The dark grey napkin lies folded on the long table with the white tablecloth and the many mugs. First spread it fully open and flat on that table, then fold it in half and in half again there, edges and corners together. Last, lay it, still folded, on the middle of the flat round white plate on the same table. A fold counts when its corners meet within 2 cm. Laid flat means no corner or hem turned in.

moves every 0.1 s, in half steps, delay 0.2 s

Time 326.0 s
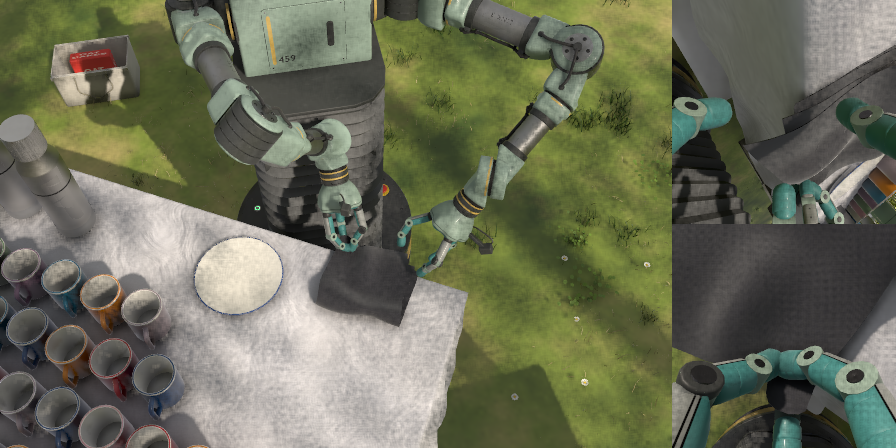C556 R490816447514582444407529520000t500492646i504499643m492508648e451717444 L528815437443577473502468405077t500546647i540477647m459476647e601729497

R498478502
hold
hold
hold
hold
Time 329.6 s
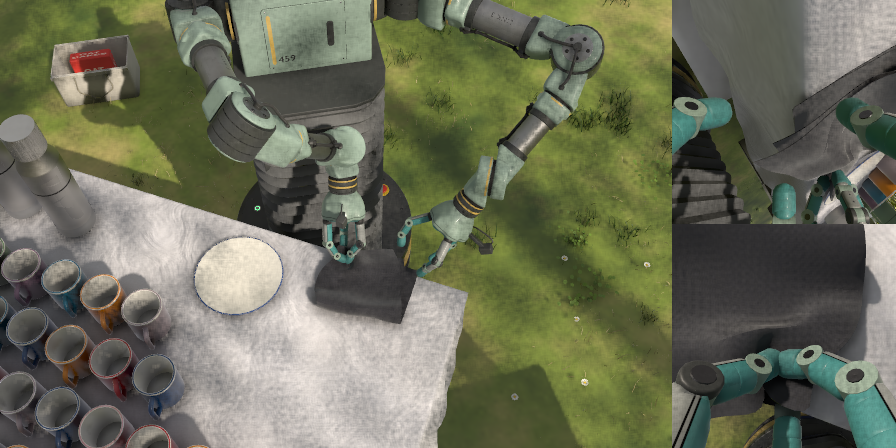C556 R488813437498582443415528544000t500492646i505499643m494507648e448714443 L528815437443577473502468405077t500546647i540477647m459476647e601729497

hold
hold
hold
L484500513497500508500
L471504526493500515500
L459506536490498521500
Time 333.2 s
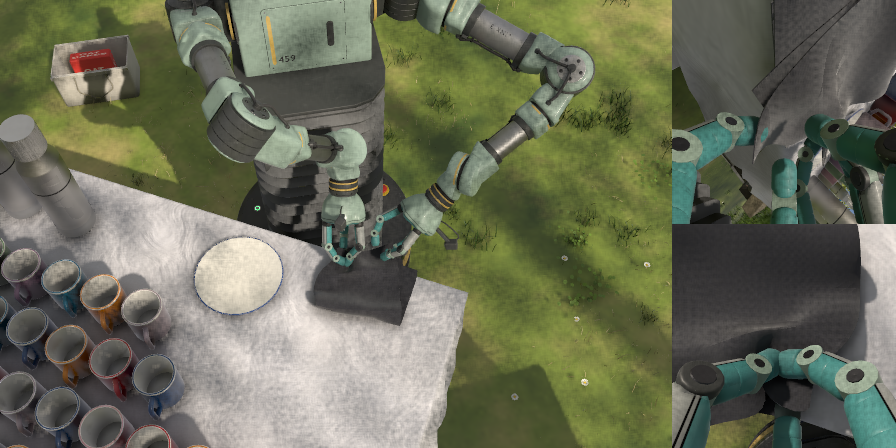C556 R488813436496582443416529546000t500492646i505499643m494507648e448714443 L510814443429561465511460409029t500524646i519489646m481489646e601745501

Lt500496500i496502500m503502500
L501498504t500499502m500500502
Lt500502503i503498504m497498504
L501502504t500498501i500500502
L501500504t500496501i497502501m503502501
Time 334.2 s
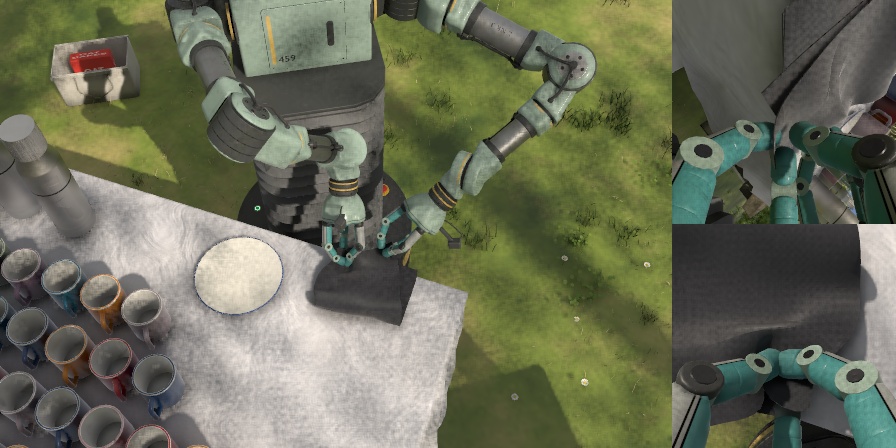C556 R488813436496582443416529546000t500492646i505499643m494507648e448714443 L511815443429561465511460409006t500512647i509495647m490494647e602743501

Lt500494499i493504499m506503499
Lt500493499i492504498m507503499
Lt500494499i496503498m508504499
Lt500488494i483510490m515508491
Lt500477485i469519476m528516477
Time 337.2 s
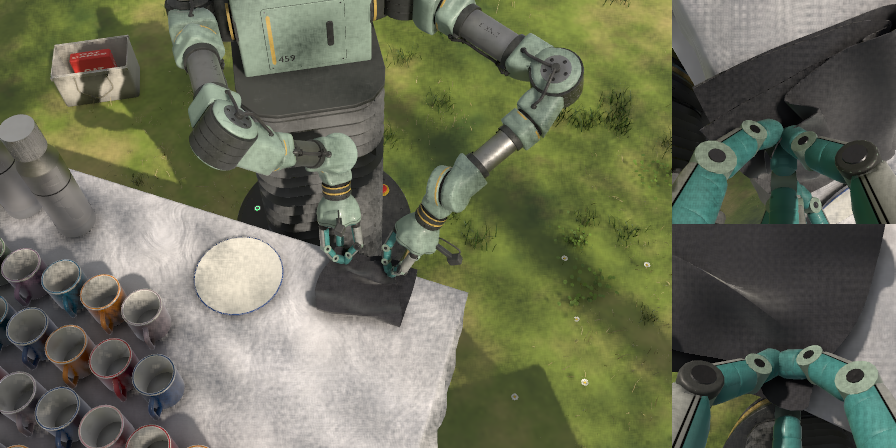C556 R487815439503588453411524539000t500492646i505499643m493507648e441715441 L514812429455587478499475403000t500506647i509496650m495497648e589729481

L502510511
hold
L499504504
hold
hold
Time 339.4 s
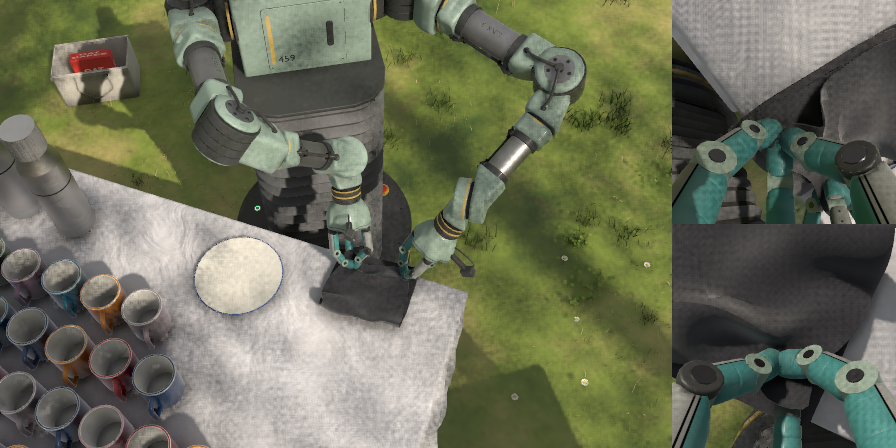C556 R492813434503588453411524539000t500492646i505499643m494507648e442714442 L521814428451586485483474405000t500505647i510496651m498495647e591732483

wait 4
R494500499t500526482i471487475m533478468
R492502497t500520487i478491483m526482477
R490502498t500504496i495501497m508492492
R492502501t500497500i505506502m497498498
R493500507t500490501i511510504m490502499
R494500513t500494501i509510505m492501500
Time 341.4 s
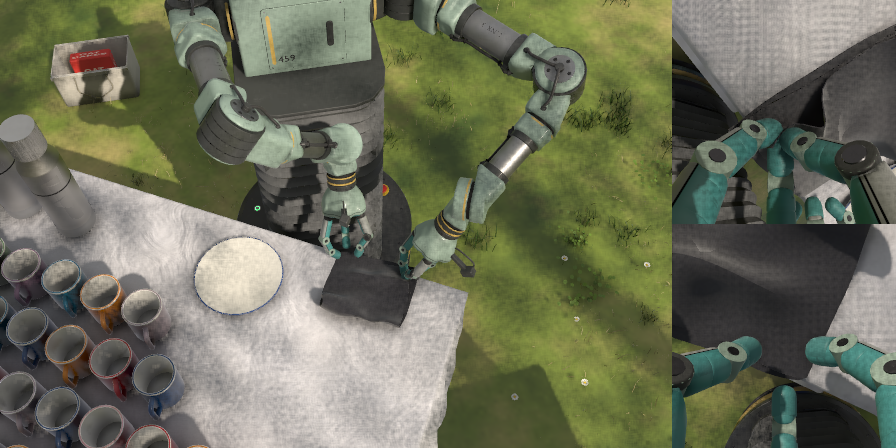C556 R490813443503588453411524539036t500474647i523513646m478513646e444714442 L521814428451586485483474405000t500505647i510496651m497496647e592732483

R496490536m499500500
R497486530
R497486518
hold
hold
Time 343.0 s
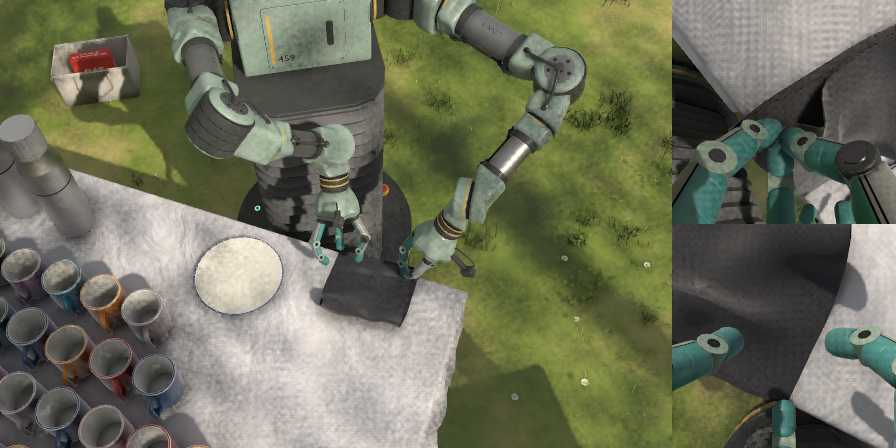C556 R486809436504586449410526536062t500461647i533520647m466520647e440709442 L521814428451586485483474405000t500505647i510496651m497496647e591732483

R497516493498500500500
R498514500
R500510500
hold
R499500504
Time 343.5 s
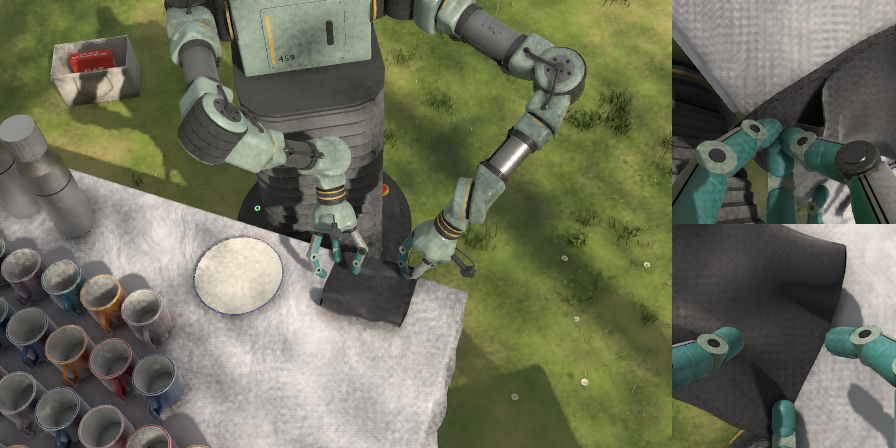C556 R485811431505585448410527534062t500461647i534519647m466520647e437711441 L521814428451586485483474405000t500505647i510496651m497496647e591732483

R501500508
R502500513
R504500515e515498505
R503498517e515498505
R504498515
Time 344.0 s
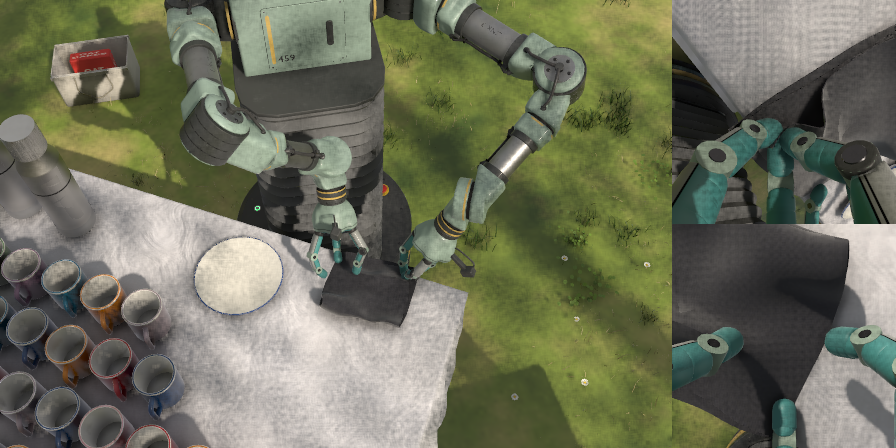C556 R486812432505585447410527534061t500461647i534519647m468519646e438712441 L521814428451586485483474405000t500505647i510496651m497496647e591732483

R502498514m497501501
R502498513m497501501
R502498511m497501501
R501498508m496501501
hold
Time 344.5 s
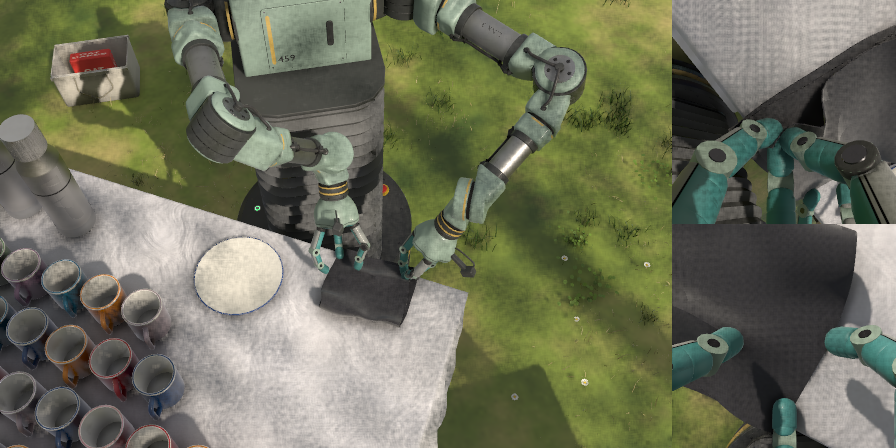C556 R486812434505585447410527534060t500461647i534519647m468519646e441712441 L521814428451586485483474405000t500505647i510496651m497496647e591732483

Rm496501501
hold
Rm495502501
R498496500
R498492500
R499486504498502500500
R500482512492502501500
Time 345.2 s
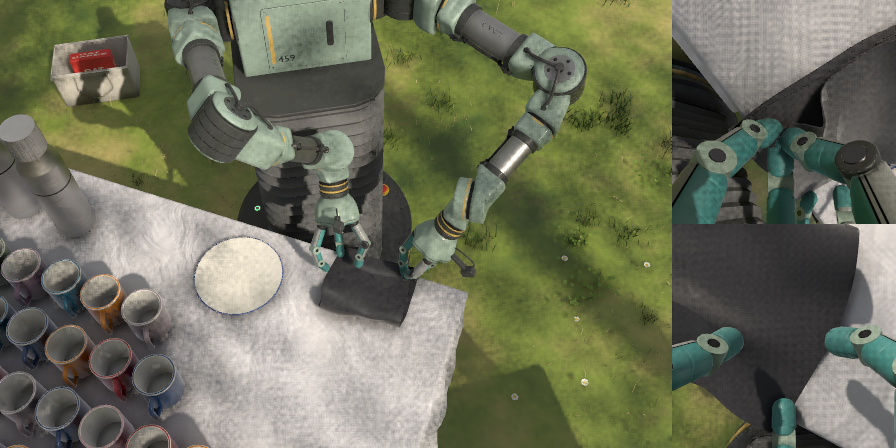C556 R487812435505585447410527534061t500461647i534519647m467519647e441711442 L521814428451586485483474405000t500505647i510496651m497496647e592732483

R504482525486504500500
R507486540482506499500m502499499
R511492553482506499500m503499499
R515498557482506499500
R515504553484506499500
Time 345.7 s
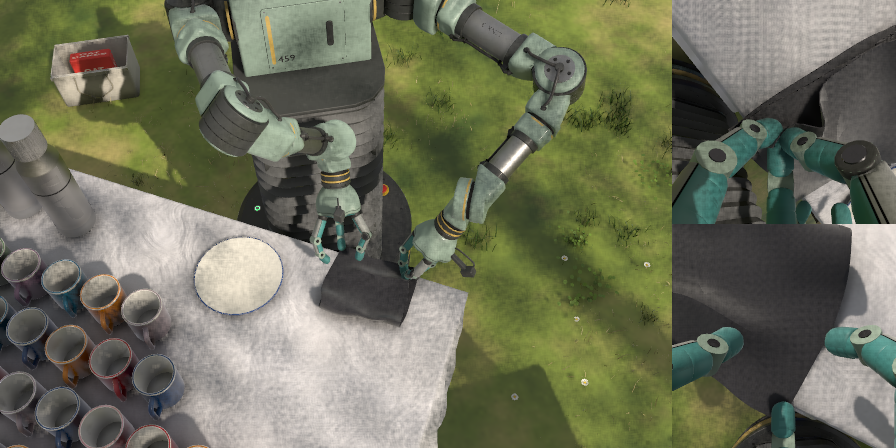C556 R487809439504581441411530534063t500461647i534519647m464520647e446710443 L521814428451586485483474405000t500505647i510496651m497496647e592732483

R515512545484506499500
R511522532484508499500e560542527
R511530520482506499500e551554523
R508532512484506499500
R508528501
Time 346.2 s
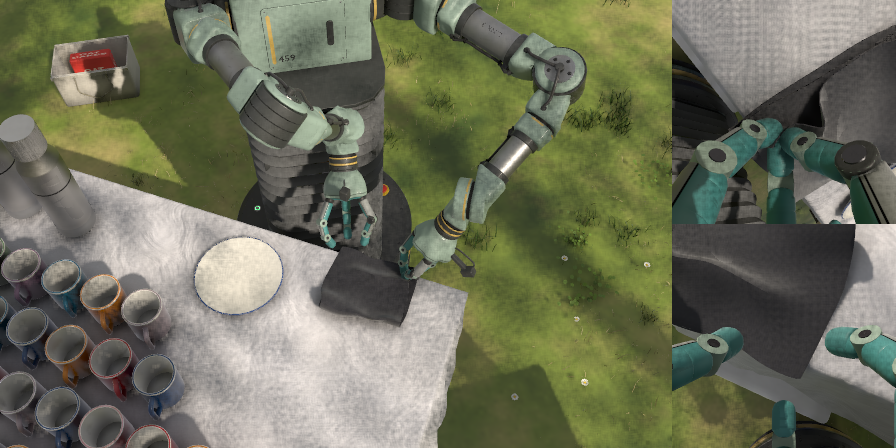C556 R490811448502574432413534535062t500461647i534519647m466520647e461714450 L521814428451586485483474405000t500505647i510496651m497496647e591732483

R506520491
R506512479
R503506468
R503502460
R501500460
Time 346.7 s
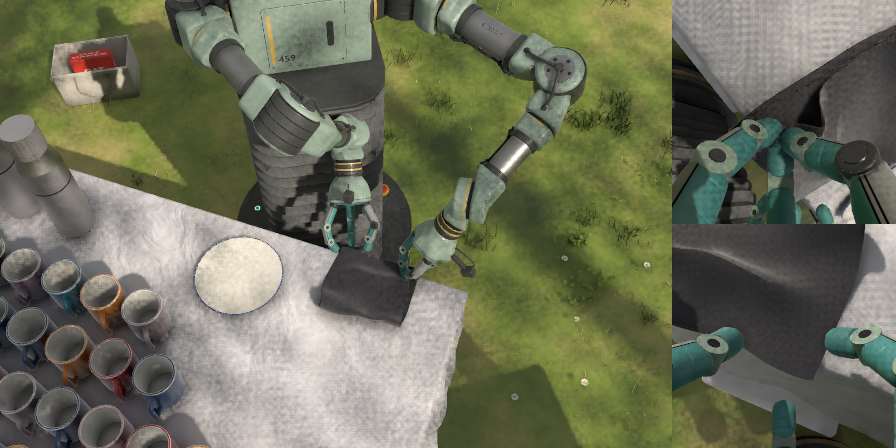C556 R492816447501569428413536534062t500461647i534519647m466520647e466722452 L521814428451586485483474405000t500505647i510496651m497496647e591732483

R500498464
R500496476
R498494486
hold
R498496498
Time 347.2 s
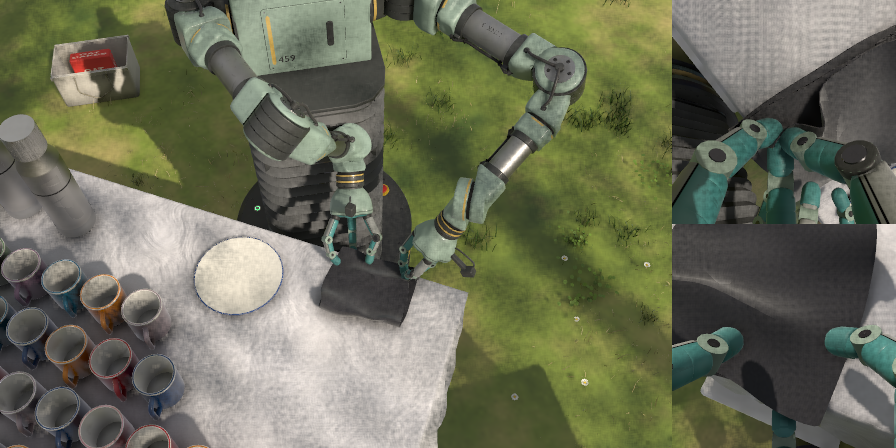C556 R493816439501570428413536534062t500461647i534519647m466520647e462721449 L521814428451586485483474405000t500505647i510496651m497496647e591732483

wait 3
R498498500
R496496499t500502500i498499500m503498500
R496494499t500506499i493496499m507496499
R498492502t500504500i497499500m503499500
R499492506t500506499i494497499m506497499
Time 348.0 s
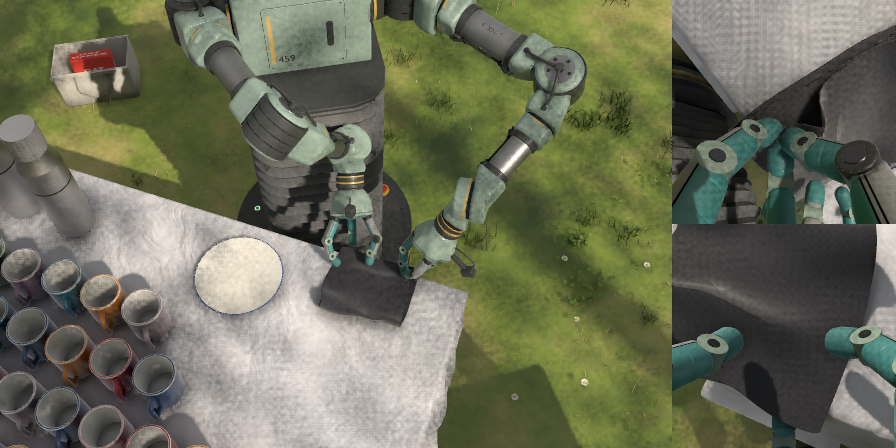C556 R493816439501570428413536534061t500462647i534519647m466519647e461721449 L521814428451586485483474405000t500505647i510496651m497496647e591732483

R499492508t500513496i485491495m515491495
R499490508t500503500i497498500m503498500
R499490506t500509498i489494497m510494497
R497490506t500507499i493496498m508496498
R497490506t500509498i491494497m510494497
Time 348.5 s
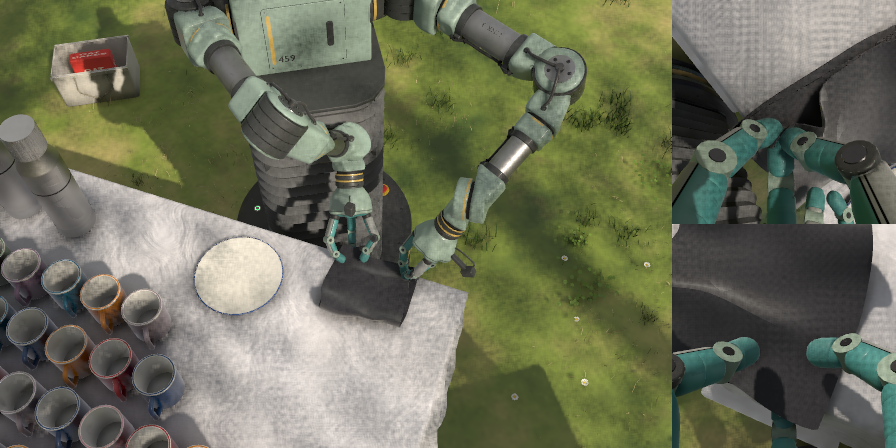C556 R493815439501570428413536534034t500474644i521512644m478512644e461720449 L521814428451586485483474405000t500505647i510496651m497496647e591732483

R497490506t500497502i505503503m496502503
R497490504t500501501i498499501m502499501
R498490502t500497503i505503504m495503504
R498490502t500504499i495497499m505497499
R498490502t500500501i501501502m499501502
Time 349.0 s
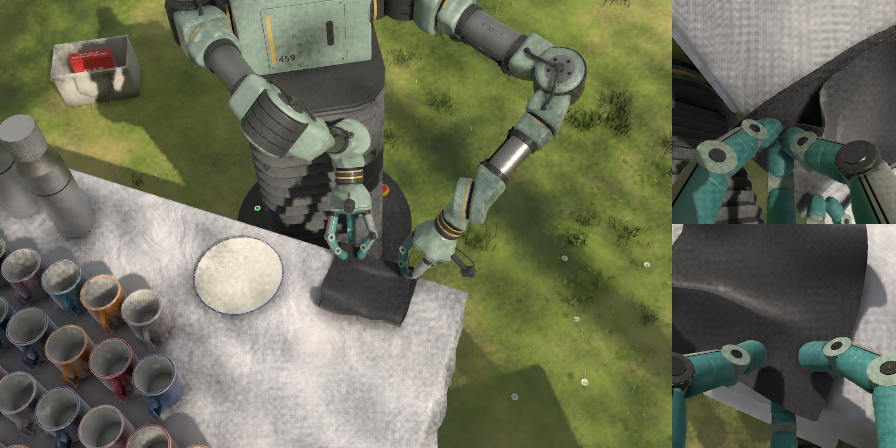C556 R492813440501570428413536534026t500478645i518510645m482510645e461718449 L521814428451586485483474405000t500505647i510496651m497496647e591732483

R498490502t500507497i492495496m509495496
Rt500499501i502501501m498501501
hold
Ri505503503
Rt500501501i500500501m500500501
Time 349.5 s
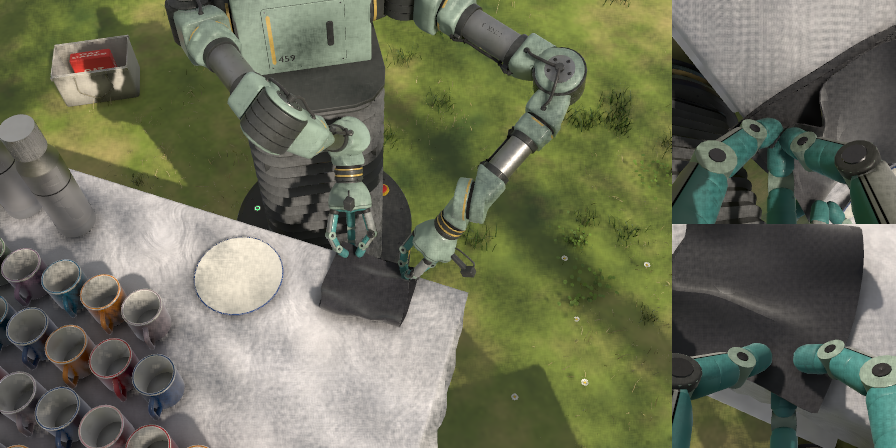C556 R492812440501569428413536534016t500482645i514508644m487508644e461717449 L521814428451586485483474405000t500505647i510496651m497496647e591732483

Rt500506498i493496497m508496497
Rt500502500i498499500m502499500
Rt500507497i491495496m509495496
Rt500500501i501500502m499500502
R497500504t500503499i496498498m504497498
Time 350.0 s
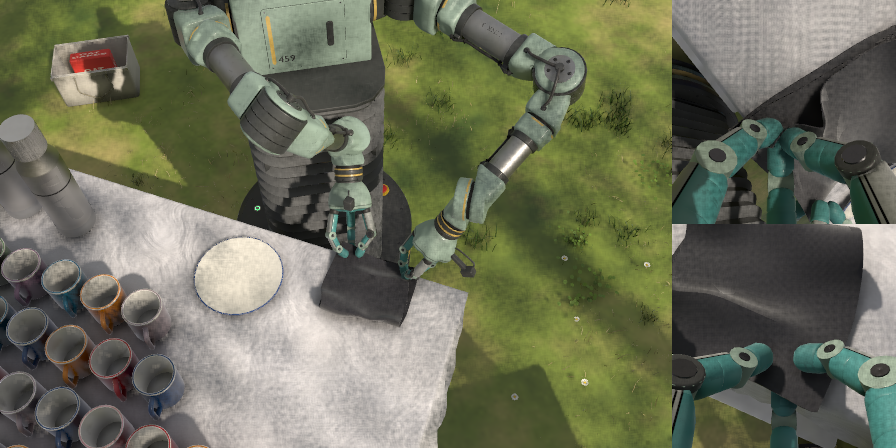C556 R492811440501570428413536534015t500483645i513508645m487508645e461717449 L521814428451586485483474405000t500505647i510496651m497496647e591732483

Rt500510496i488493493m512493493
R499502506t500502501i498499501m502499501
R499502506t500500502i501501503m497503503
R499502506t500502499i497499499m504499499
Rt500515491i482490487m519489487
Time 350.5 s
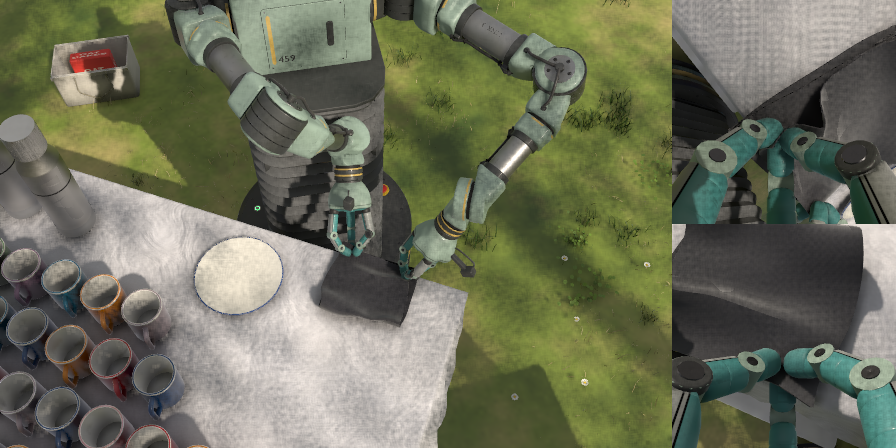C556 R492812441501570428413536534004t500489644i509504643m491504644e461717449 L521814428451586485483474405000t500505647i510496651m497496647e591732483

R499500506t500524484i471484475m530483475
R497502506t500523485i471485476m529483475
hold
hold
R498498502
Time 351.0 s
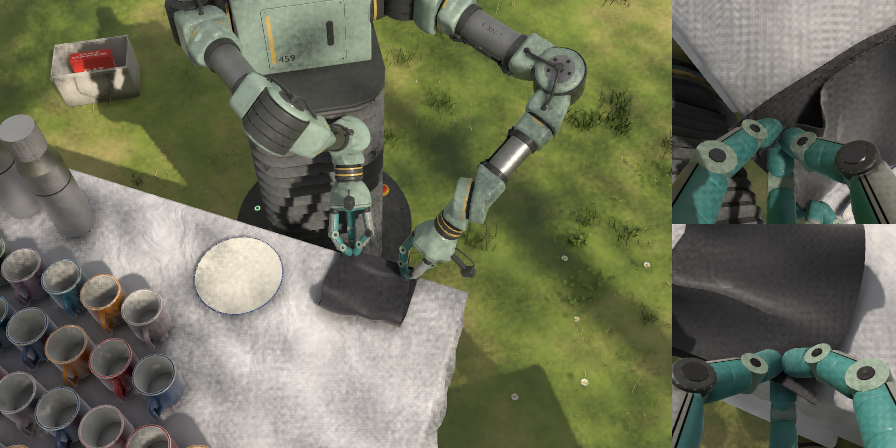C556 R492813441501569428413536534002t500491644i508503643m492504644e462718450 L521814428451586485483474405000t500505647i510496651m497496647e591732483

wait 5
L496500499t500474482i460521464m530520471
L492498497t500484490i472514479m519513485
L493496495t500505498i496500493m496501497
L495494495t500503500i497500496m496500500
L498492498t500512500i504495495m488496500
L504490501t500507501i502497498m491497502
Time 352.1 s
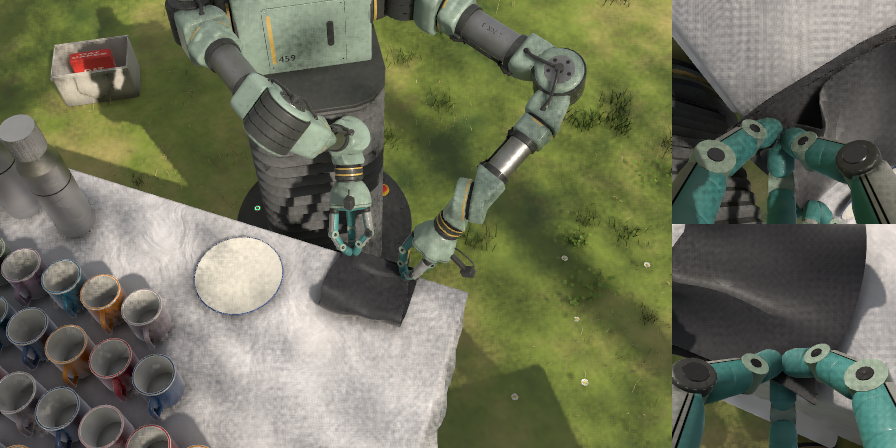C556 R492813442501569428413536534001t500491644i508502644m492504644e462718450 L521814427452586486483475405000t500506646i510496650m496496646e591732483

L511488504t500514500i510493498m486493501
L517490507t500504500i504497500m496497500
L521492510t500507500i507496501m494496500
L524494512i505498501
L524492514497496506500t500506500i506497501m495497500
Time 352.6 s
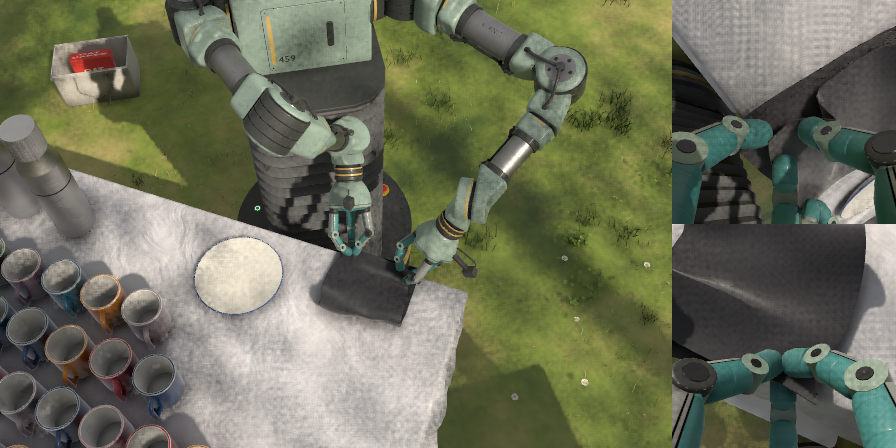C556 R492813442501569428413536534001t500491644i508502644m492504644e462718450 L522813427452586485483474405023t500521647i516490645m482491647e592731484

L526492517496490511500t500503500
L523496520493486517500t500505500i505497500m495497500
L518500523492486521500
L510506526492486521500t500506500i505497500m495497500
L504510525490486521500t500503500m497498500
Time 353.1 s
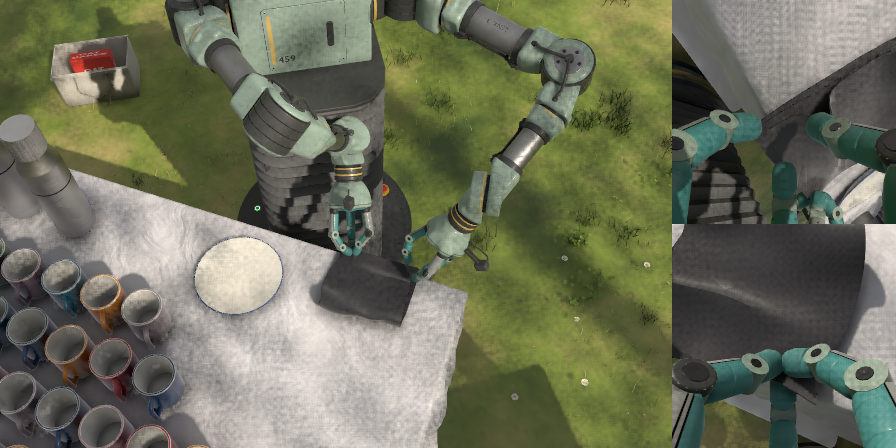C556 R492813442501569428413536534001t500491644i508502644m492504644e462718450 L527812429448584482488472405036t500526647i522487647m477487647e597732490

L498514524490486521500t500506500i505497500m495497500
L493516519490484521500t500503500
L489514514492484521500t500506500i505497500m495497500
L486510510493486519500t500503500i503498500
L485506506494490513500t500506500i506497500m495497500
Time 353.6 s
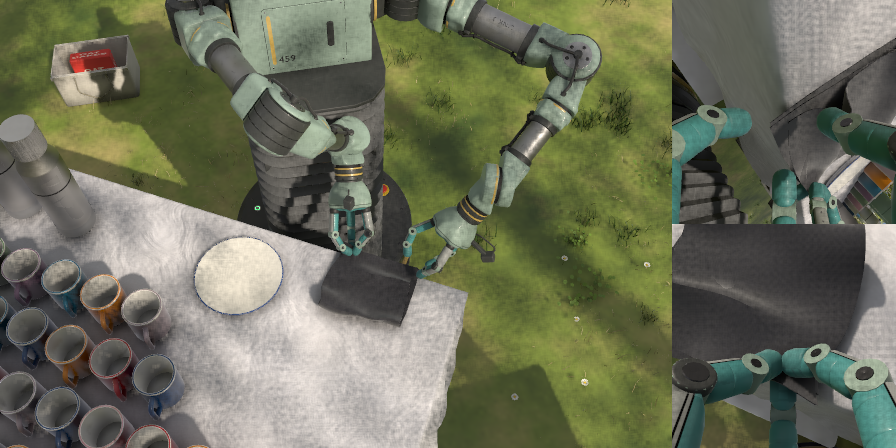C556 R492813442501569428413536534001t500491644i508502644m492504644e462718450 L528815434439574471502465406051t500534647i529483646m471484647e603739500

L484502501i504498500
L482496499497498504500m497498500
L484494499e494500489
L490494500e495498491
L494494501500500500500
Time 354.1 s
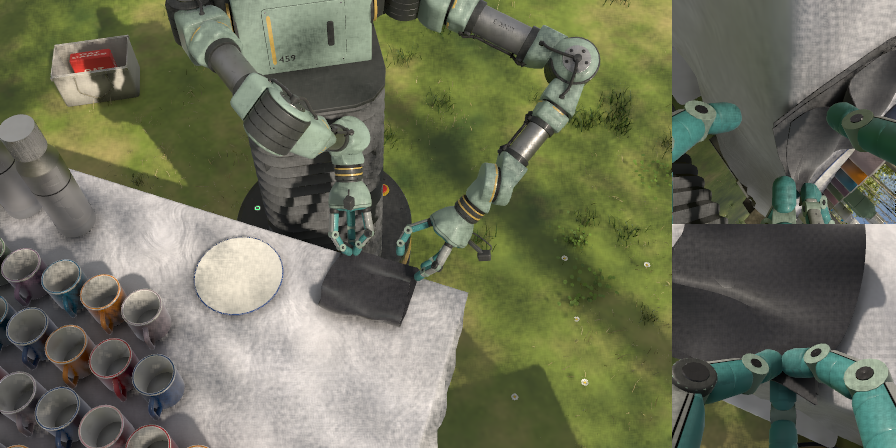C556 R492813442501569428413536534001t500491644i508502644m492504644e462718450 L526816434435567464512462408064t500540647i535480647m465480647e603743503

hold
hold
hold
L488500508497500504500
L479504517497500508500
L474512524494500513500
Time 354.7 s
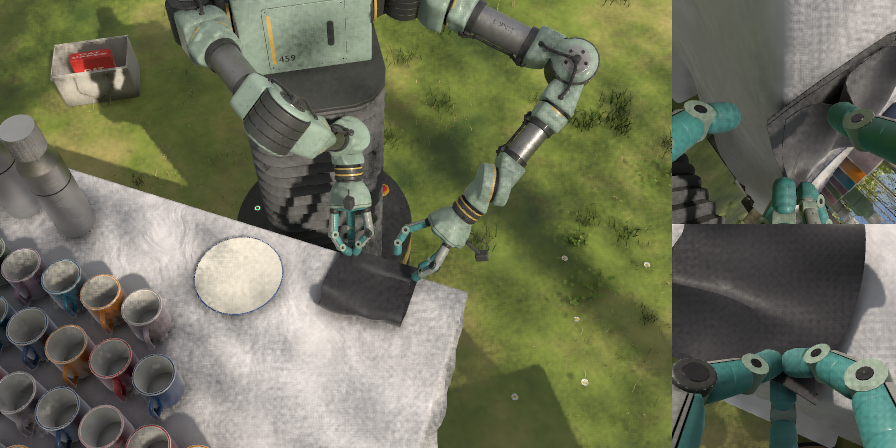C556 R492813442501569428413536534001t500491644i508502644m492504644e462718450 L525816434434566464512462408065t500541647i535480647m465480647e603742502

L473516526491500515500
L480518521492500513500
L487516516
L492514509
L497510508
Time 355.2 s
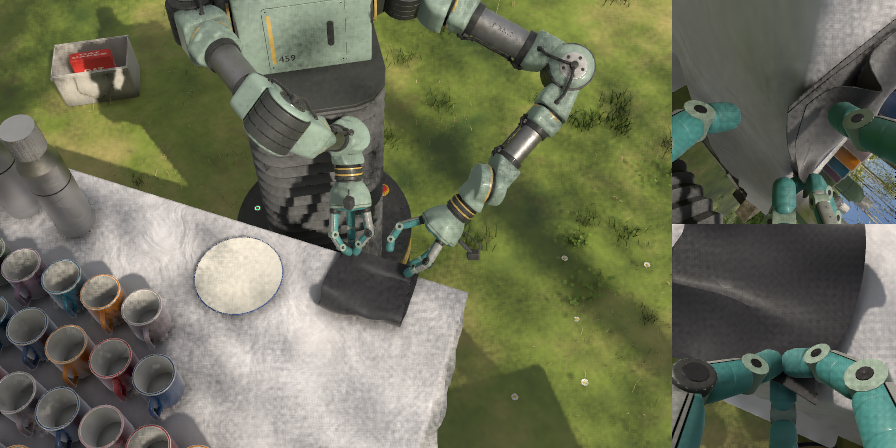C556 R492813442501569428413536534001t500491644i508502644m492504644e462718450 L521819438429559462515460410065t500541647i535480647m465480647e603748506

L499504508
L500500512
L501498516
L503498517
L502496513
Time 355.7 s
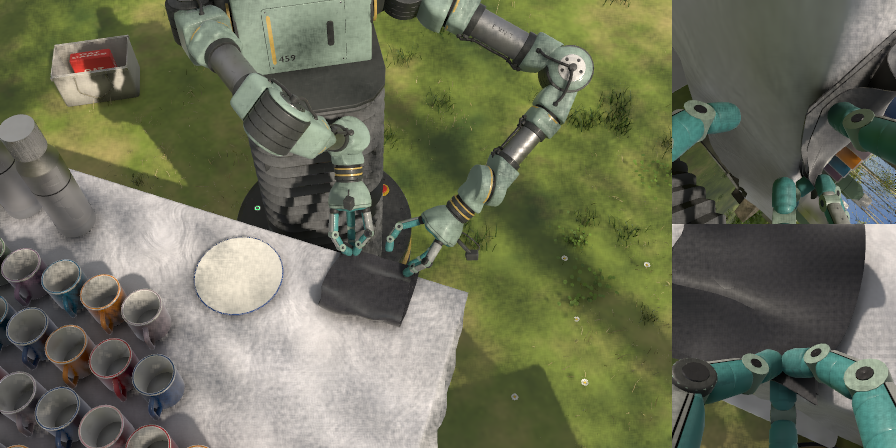C556 R492813442501569428413536534001t500491644i508502644m492504644e462718450 L521821439429558461515459410065t500541647i535480647m465480647e603751507

L501494508
L497486504
L496478499
L497470483
L498468467
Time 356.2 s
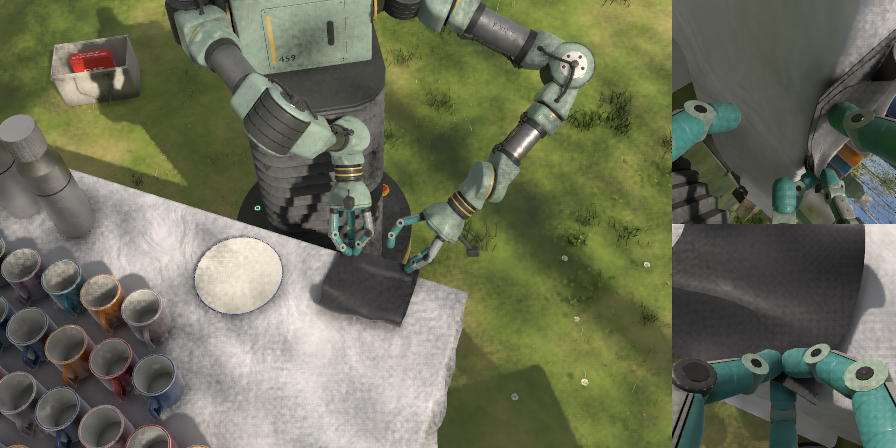C556 R492813442501569428413536534001t500491644i508502644m492504644e462718450 L521820441429558461515459410065t500541647i535480647m465480647e604750509

L491474456
L485484457
L485492471
L491494484
hold
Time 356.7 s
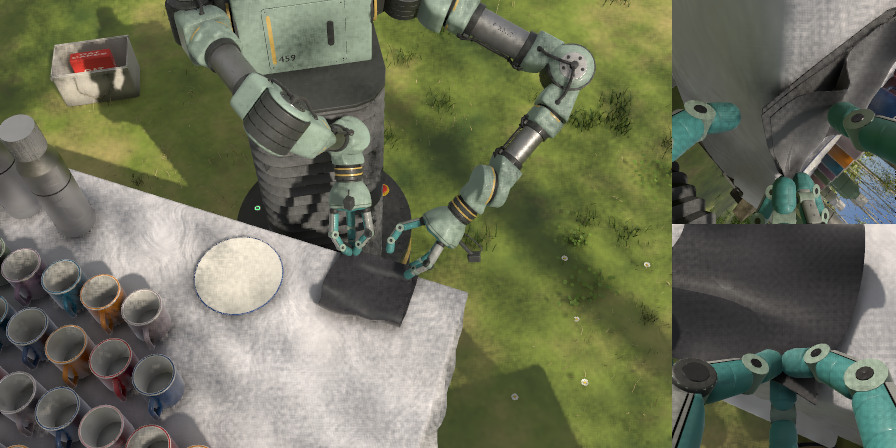C556 R492813442501569428413536534001t500491644i508502644m492504644e462718450 L520816434429558461515459410065t500541647i535480647m465480647e603749505

hold
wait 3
L490496496
L486496489
L482494487
L486494489m501500500
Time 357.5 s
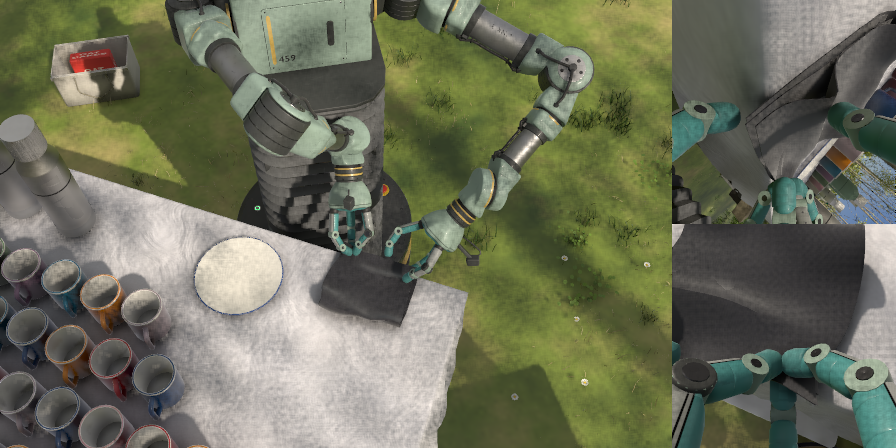C556 R492813442501569428413536534001t500491644i508502644m492504644e462718450 L519815432429558461515459410065t500541647i535480647m465480647e602749504

L491492494t500494499i493504499m508504499
L498490500t500496500i497502500m503502500
L500488502t500494499i493504499m507504499
L501488504t500486496i483510494m516510494
L501490504t500499500i498501500m502501500
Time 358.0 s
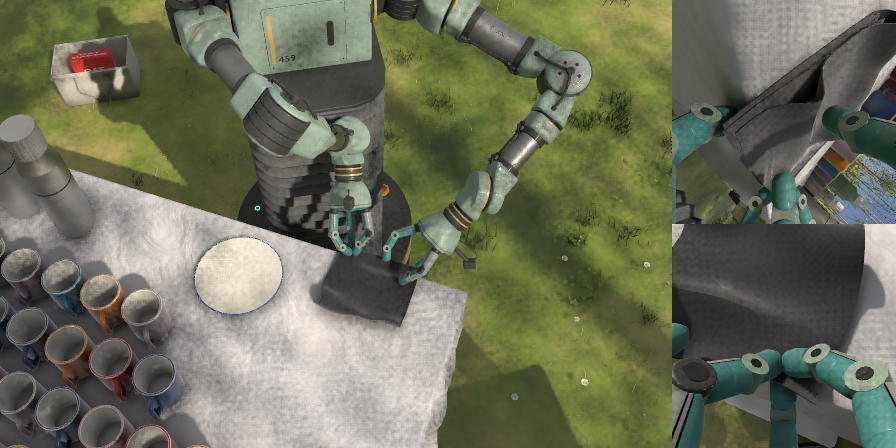C556 R492813442501569428413536534001t500491644i508502644m492504644e462718450 L518815430429558461515459410056t500537646i531482646m469482646e601749501

L501490504t500492498i491505497m510506497
L502490502t500502502i504498503m496497503
L502490502t500497500i496502500m504502500
L502490502t500489497i486508495m514508495
L500490502t500498501i498501501m501501501
